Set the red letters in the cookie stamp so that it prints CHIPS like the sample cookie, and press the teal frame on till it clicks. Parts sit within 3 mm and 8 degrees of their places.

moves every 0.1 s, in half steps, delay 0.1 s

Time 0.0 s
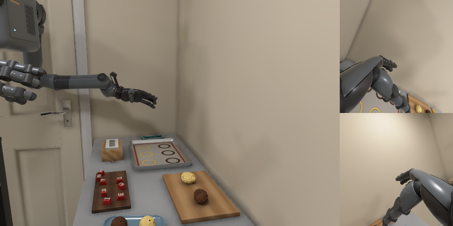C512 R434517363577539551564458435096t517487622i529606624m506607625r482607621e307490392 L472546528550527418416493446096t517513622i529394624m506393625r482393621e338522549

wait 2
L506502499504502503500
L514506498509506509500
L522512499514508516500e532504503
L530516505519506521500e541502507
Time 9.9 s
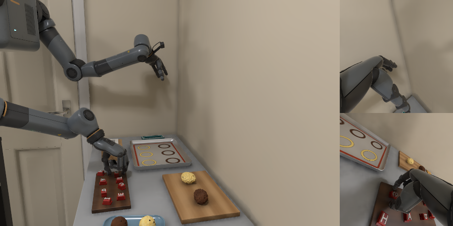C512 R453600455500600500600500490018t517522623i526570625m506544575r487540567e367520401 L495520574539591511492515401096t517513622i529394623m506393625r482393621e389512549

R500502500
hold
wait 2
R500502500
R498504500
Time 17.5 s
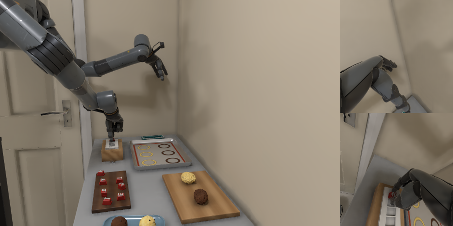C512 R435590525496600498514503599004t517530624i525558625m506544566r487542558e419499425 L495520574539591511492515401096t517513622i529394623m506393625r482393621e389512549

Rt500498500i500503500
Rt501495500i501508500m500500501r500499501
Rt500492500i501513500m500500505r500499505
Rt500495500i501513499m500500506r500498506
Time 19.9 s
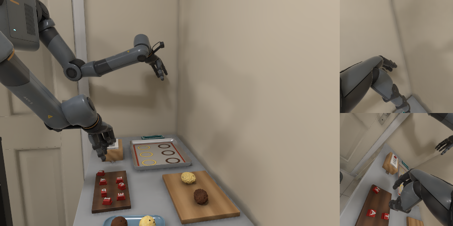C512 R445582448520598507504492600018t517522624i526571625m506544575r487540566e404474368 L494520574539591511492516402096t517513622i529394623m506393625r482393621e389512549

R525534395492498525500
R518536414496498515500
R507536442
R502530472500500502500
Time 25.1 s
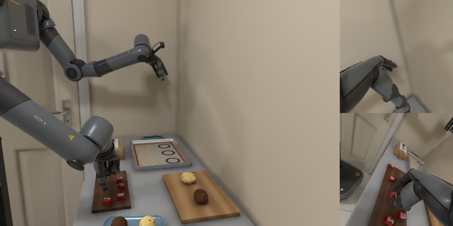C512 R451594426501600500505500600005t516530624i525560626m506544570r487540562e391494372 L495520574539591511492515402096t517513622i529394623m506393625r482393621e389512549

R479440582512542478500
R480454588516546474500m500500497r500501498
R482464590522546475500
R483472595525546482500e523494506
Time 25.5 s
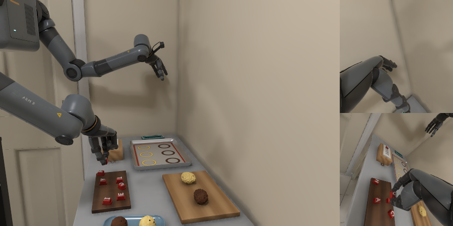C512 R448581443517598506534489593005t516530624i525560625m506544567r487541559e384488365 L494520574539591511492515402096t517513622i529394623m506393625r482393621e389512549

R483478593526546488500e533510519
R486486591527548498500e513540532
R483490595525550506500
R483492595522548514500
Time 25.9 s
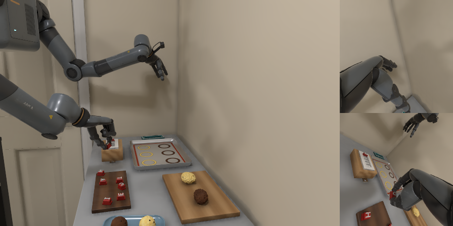C512 R445575464529594516562468571005t516530624i525560625m506544565r487541558e388491368 L495520574539591511492515402096t517513622i529394623m506393625r482393621e389512549

R481496596522546518500
R485500597519548523500e491574582
R487504597516546527500e496570592
R486510601512544528500e491566608
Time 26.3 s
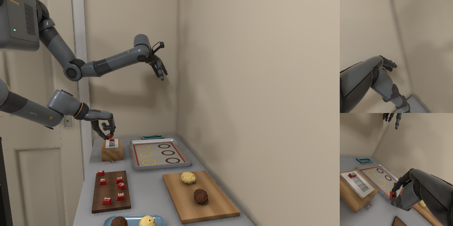C512 R441573482525594522585468542005t516530624i525560625m506544565r487541558e386506383 L494520574539591511492515402096t517513622i529394623m506393625r482393621e389512549

R487514607510546530500e486562625
R484520605508544526500e484548631
R483530597507538519500e489530624
R487532571504526511500e500512593
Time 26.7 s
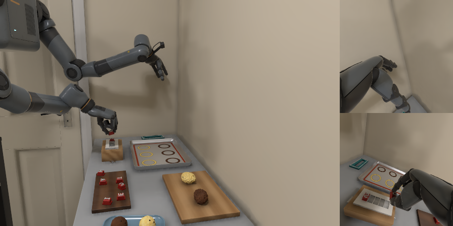C512 R438577507511596525599488503005t516530624i525560625m506544565r487541558e384519409 L495520574539591511492515402096t517513622i529394623m506393625r482393621e389512549

R494530540501510504500
R498526514
R500516502
R500508500
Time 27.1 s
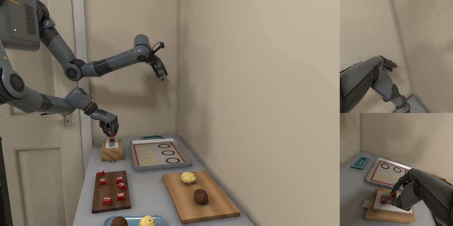C512 R436583518509596525599493491005t516530624i525560625m506544565r487541558e384521422 L494520574539591511492515401096t517513622i529394623m506393625r482393621e389512549

R498504500
R498502502t503508498m500501500r500501500
hold
hold
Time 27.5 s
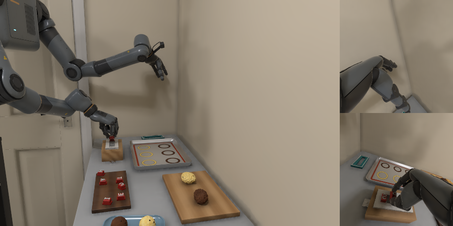C512 R435585518509596526599493492005t516530624i525560625m506544565r487541558e383521423 L495520574539591511492515401096t517513622i529394623m506393625r482393621e389512549

hold
R502506502503506496500
R499514504503510494500
R497516504503508496500
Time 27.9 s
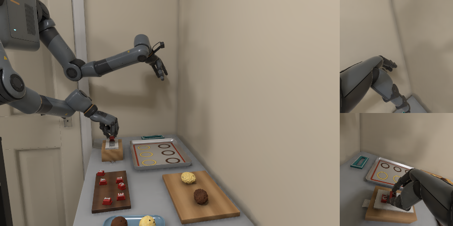C512 R436585518510596526599492490006t517530624i525560625m506545565r487542558e383521424 L495520574539591511492515402096t517513622i529394623m506393625r482393621e389512549

R500516502
R500512502
R500510498
hold
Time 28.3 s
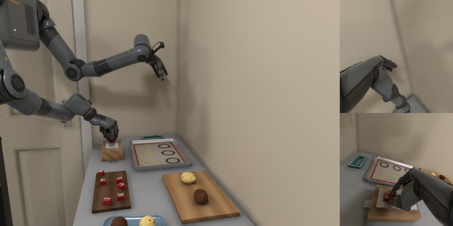C512 R436589519513596527599491486006t517530624i525560625m506545565r487542558e382521426 L495520574539591511492515401096t517513622i529394623m506393625r482393621e389512549

R499502496
R497500495
R497500495498500502500
R500500502485500506500
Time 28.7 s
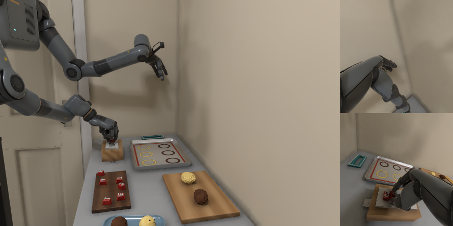C512 R435589518513595527599491486006t517530624i525560625m506545565r487542558e382521425 L495520574539591511492515401096t517513622i529394623m506393625r482393621e389512549

R503502509472502510500
R502502510466504509500e515490561
R500502510467502507500e523486558
R501502508477500505500e522488540
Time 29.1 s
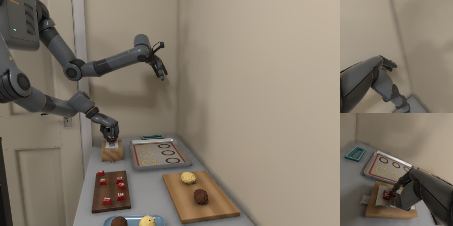C512 R435589519507599510599494486006t517530624i525560626m506545565r487542558e383520434 L494520574539591511492516402096t517513622i529394623m506393625r482393621e389512549

R501502504490500502500e517492519
R500502500496500501500
hold
hold
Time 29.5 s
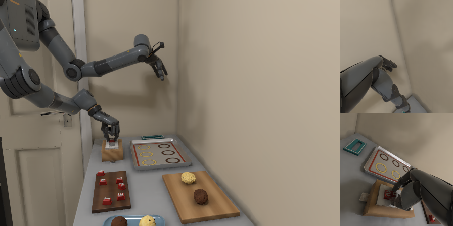C512 R435589520505600499599495487005t516530623i525560626m506545565r487542558e387518439 L495520574539591511492515401096t517513622i529394623m506393625r482393621e389512549

R500502500
Rt501506499i499493498
Rt501502500i500498500
Rt500499500i500501500
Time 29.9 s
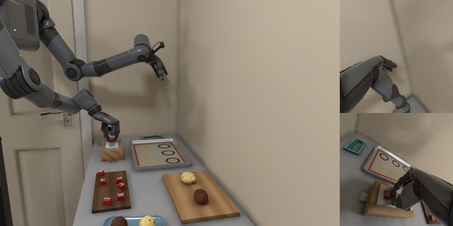C512 R435589520505600498599495487006t516530623i525560626m506545565r487542558e387518439 L495520574539591511492515401096t517513622i529394623m506393625r482393621e389512549

Rt500498500i500501500
Rt500497500i500501499
Rt500496500i500502499
Rt500493500i500506499m500500501r500500501
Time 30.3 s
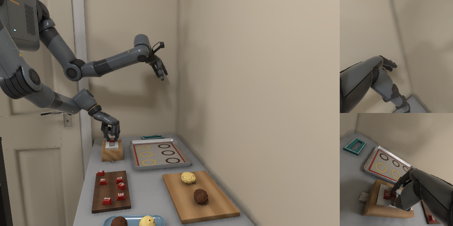C512 R435589520505600498599495487007t516530623i525562626m506545565r487542558e387518439 L495520574539591511492515402096t517513622i529394623m506393625r482393621e389512549

Rt501488500i501510499m500499505r500499505
Rt501488500i501507500m500500506r500498506
Rt500489500i500503500m500500506r500498506
R500498498t500492500m500500505r500499504
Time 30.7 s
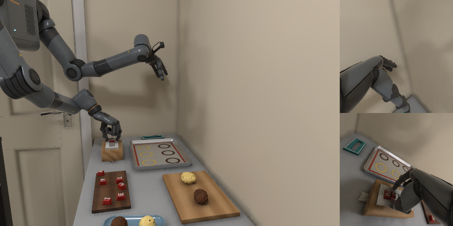C512 R435590520505600498599495487019t517522623i526571625m506544569r487541562e387518439 L495520574539591511492515402096t517513622i529394623m506393625r482393621e389512549

R501484492t500494501
R503466478t500503501
R508460447505502497500t500507500r500500501
R512460413511506494500t500508500e496508396
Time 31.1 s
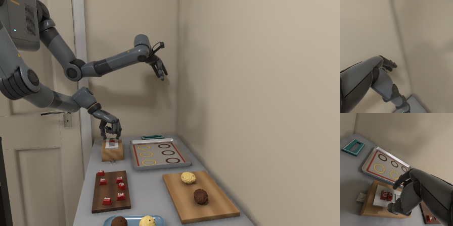C512 R436586518505600498599495487026t517514624i526571625m506544574r487540566e387519436 L495520574539591511492515401096t517513622i529394623m506393625r482393621e389512549

R514468387520508487500e488502369
R516480373525508480500e474490356
R517490369524508473500e469476364
R514496371518510473500e468466380
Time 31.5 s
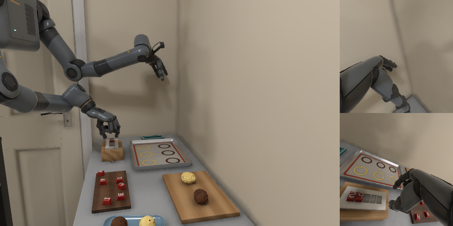C512 R439579495515598511597488481019t517522624i526571625m506544574r487540567e384519409 L495520574539591511492515401096t517513622i529394623m506393625r482393621e389512549

R516500375509510479500e471464400
R517504377500512488500e476462417
R519508376492512497500e482460432
R521512376487512504500e489458442
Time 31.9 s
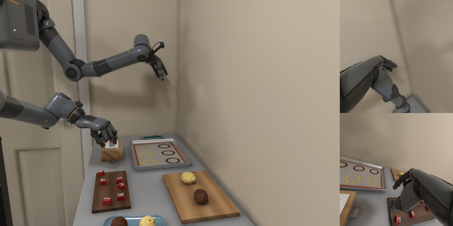C512 R443578467530594517593475472018t517522624i526571625m506544574r487540567e378511386 L494520574539591511492515401096t517513622i529394623m506393625r482393621e389512549

R521516378485512516500e498458449
R523516380484512526500e505456452
R523522380487510532500e511452455
R524528384493510533500e514452462
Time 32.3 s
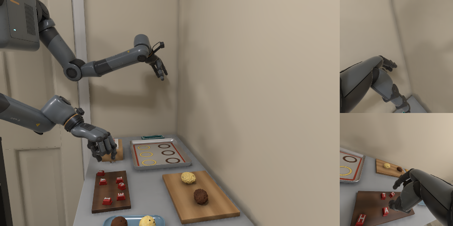C512 R448582439521598504592482466018t517522624i526571625m506544574r487540567e377501373 L494520574539591511492515402096t517513622i529394623m506393625r482393621e389512549

R522534396496508526500e513462472
R516538413499506516500
R509536443499504508500
R504528472
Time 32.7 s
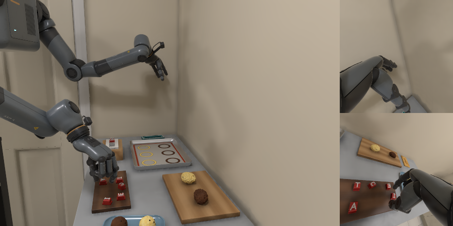C512 R452590416501600501592499461018t517522624i526571625m506544574r487540567e379493367 L495520574539591511492515401096t517513622i529394623m506393625r482393621e389512549

R501518492500500500500
R498510500
hold
hold
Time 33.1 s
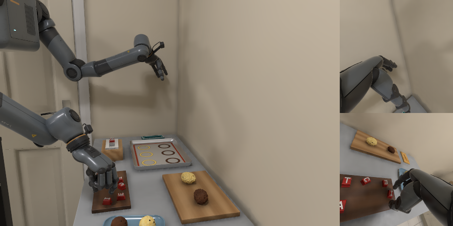C512 R453594412500600500592500460018t517522624i526571625m506544574r487540567e379494368 L495520574539591511492515402096t517513622i529394623m506393625r482393621e389512549

R500500500
hold
R502500498
R515506494500498500500
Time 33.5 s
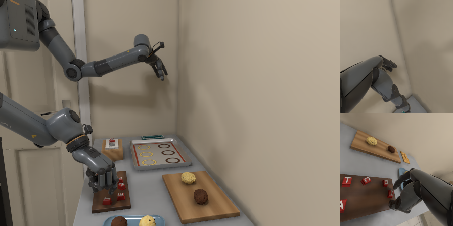C512 R452594412500600500592500460018t517522624i526571625m506544574r487540567e379495368 L495520574539591511492515402096t517513622i529394623m506393625r482393621e389512549

R526512490498496500500
R519522493
R506528499
R498526498
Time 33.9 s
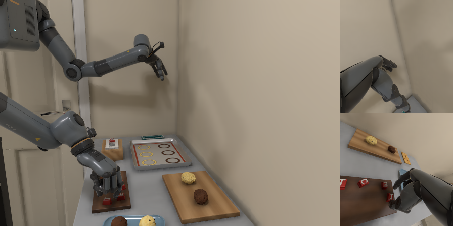C512 R456596411500600500592500462018t517522624i526571625m506544574r487540567e381496370 L494520574539591511492515401096t517513622i529394623m506393625r482393621e389512549

R498518500
R498510500
hold
hold
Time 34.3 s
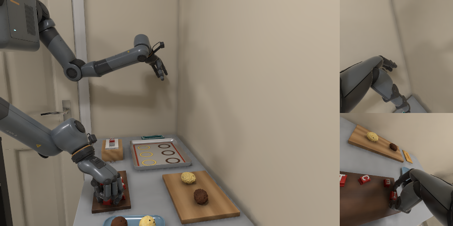C512 R456601411500600500593500462018t517522624i526571625m506544574r487540567e381499372 L494520574539591511492515401096t517513622i529394623m506393625r482393621e389512549

hold
R500498500t500504500i500495500
R500494500
Ri500495500
Rt500504500i500495500
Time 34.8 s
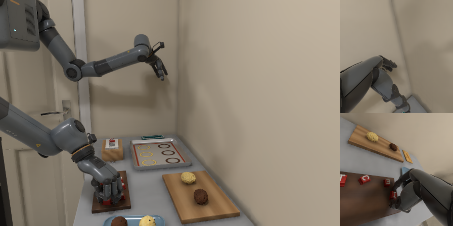C512 R456601411500600500592500462014t517525624i525567625m506544574r487540567e381498371 L495520574539591511492515402096t517513622i529394623m506393625r482393621e389512549

Rt500504500i500495500
Ri500495500
Rt500504500i500495500
Rt500501500i500499500
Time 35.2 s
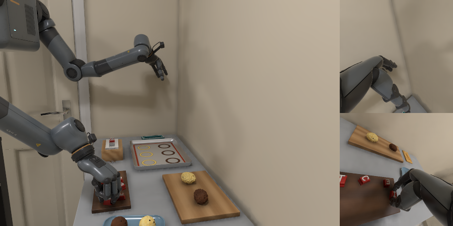C512 R456601411500600499592500462008t517529624i525562625m506544574r487540567e381498371 L495520574539591511492515401096t517513622i529394623m506393625r482393621e389512549

Rt500505499i500495498m500500499r500500499
R500496502t501506498i500494497m500500497r500500497
R499480504t500508498i499492498e506484489
R496460512t501507498m500500497r500500497
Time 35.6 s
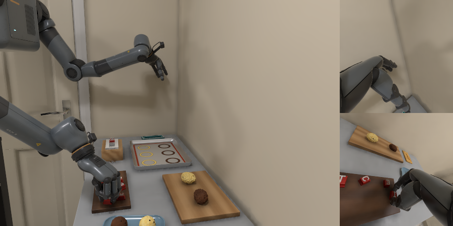C512 R456600411500600500592500462006t517530623i525560624m506544573r487540565e381498371 L495520574539591511492515402096t517513622i529394623m506393625r482393621e389512549

R492438535503498496500m500500497r500500497
R486426563504494488500m500500497r500500497
R478430588504492476500e484506500
R475442607505490466500m500500497r500500497e483526516
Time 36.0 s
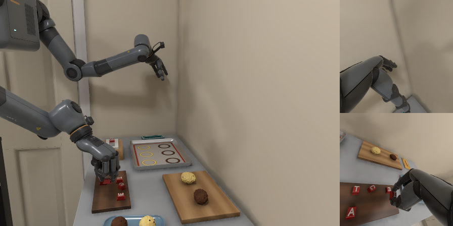C512 R454586421507600501593494465005t516530623i525560625m506544569r487540561e380494368 L495520574539591511492515402096t517513622i529394623m506393625r482393621e389512549

R474456617508490465500e483542532
R473468623509488467500e487548543
R474476626512488478500t502507499m500500498r500501499e497548548
R474482626512486490500e506546554
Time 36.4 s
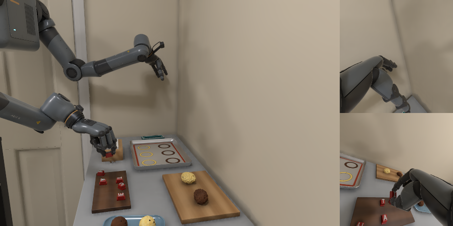C512 R449576447530595509592473471005t516530623i525560625m506544567r487540559e377502373 L494520574539591511492515402096t517513622i529394623m506393625r482393621e389512549

R476488626510486500500e513542557
R478492626509486505500e518540564
R480496626508486515500e523536570
R480502626507484521500e526534577
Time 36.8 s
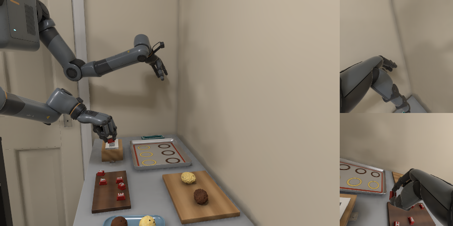C512 R444574475528594519595476479006t516530624i525560625m506544565r487541558e379511387 L495520574539591511492515402096t517513622i529394623m506393625r482393621e389512549

R480508626505486521500e527530585
R479514622503488519500e524524591
R481522608504490513500e517516586
R484530591503492507500e510512577
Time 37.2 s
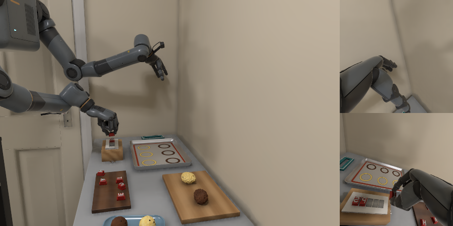C512 R439576503512596524599491488006t516530624i525560625m506544565r487541558e385518406 L495520574539591511492515402096t517513622i529394623m506393625r482393621e389512549

R489532559
R496530528502498500500
R497522508
R498514500
